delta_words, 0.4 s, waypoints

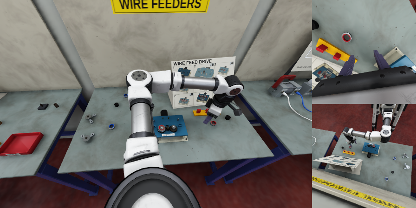R 279 512 383, -9 99 4, -54 -2 -84, 57. Base. Head -4 47. Camera 600, 0 73 69, 100 0 0

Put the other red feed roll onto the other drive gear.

R right 63 down 28 away 17 tipnear 3 cw 17 tipright 4 B500500500
